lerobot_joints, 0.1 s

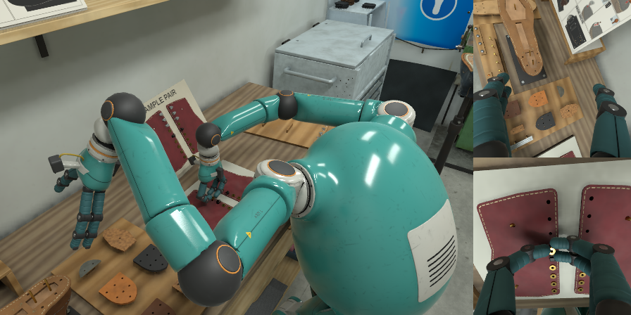R joints 119 1 -74 72 -92 90 -13, 370 223 851, 0 0 -100, 31 -95 0, 1, tips 0 -11 130, 12 5 129, -12 9 130. L joints 117 146 -62 119 -94 105 -6, 244 625 1129, 20 54 -82, 98 -7 19, 126, tips 0 75 145, 12 -74 147, -12 -74 147. Torso joints 390. Base. Camera -338 676 1611, 64 -50 -58, -62 -79 0
{"right_j1.pos": 119.4, "right_j2.pos": 1.3, "right_j3.pos": -73.7, "right_j4.pos": 71.6, "right_j5.pos": -91.8, "right_j6.pos": 89.9, "right_j7.pos": -12.5, "right_grip.pos": 1, "right_thumb_x.pos": 0.0, "right_thumb_y.pos": -11.1, "right_thumb_z.pos": 129.7, "right_index_x.pos": 11.5, "right_index_y.pos": 5.4, "right_index_z.pos": 129.2, "right_middle_x.pos": -11.5, "right_middle_y.pos": 9.5, "right_middle_z.pos": 130.3, "left_j1.pos": 117.2, "left_j2.pos": 146.4, "left_j3.pos": -61.6, "left_j4.pos": 118.8, "left_j5.pos": -93.7, "left_j6.pos": 104.5, "left_j7.pos": -5.7, "left_grip.pos": 100, "left_thumb_x.pos": 0.0, "left_thumb_y.pos": 75.1, "left_thumb_z.pos": 145.4, "left_index_x.pos": 11.5, "left_index_y.pos": -74.1, "left_index_z.pos": 146.5, "left_middle_x.pos": -11.5, "left_middle_y.pos": -74.1, "left_middle_z.pos": 146.5, "t1.pos": 389.9, "forward.pos": 0.0, "left.pos": 0.0, "turn_left.pos": 0.0}

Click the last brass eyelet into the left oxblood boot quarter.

{"right_j1.pos": 119.3, "right_j2.pos": 1.2, "right_j3.pos": -73.9, "right_j4.pos": 71.5, "right_j5.pos": -91.9, "right_j6.pos": 89.8, "right_j7.pos": -12.6, "right_grip.pos": 0, "right_thumb_x.pos": 0.0, "right_thumb_y.pos": -8.1, "right_thumb_z.pos": 128.3, "right_index_x.pos": 11.5, "right_index_y.pos": 5.2, "right_index_z.pos": 129.0, "right_middle_x.pos": -11.5, "right_middle_y.pos": 4.8, "right_middle_z.pos": 127.9, "left_j1.pos": 117.2, "left_j2.pos": 146.4, "left_j3.pos": -61.7, "left_j4.pos": 118.8, "left_j5.pos": -93.7, "left_j6.pos": 104.5, "left_j7.pos": -5.7, "left_grip.pos": 100, "left_thumb_x.pos": 0.0, "left_thumb_y.pos": 75.1, "left_thumb_z.pos": 145.4, "left_index_x.pos": 11.5, "left_index_y.pos": -74.1, "left_index_z.pos": 146.5, "left_middle_x.pos": -11.5, "left_middle_y.pos": -74.1, "left_middle_z.pos": 146.5, "t1.pos": 389.9, "forward.pos": 0.0, "left.pos": 0.1, "turn_left.pos": 0.0}
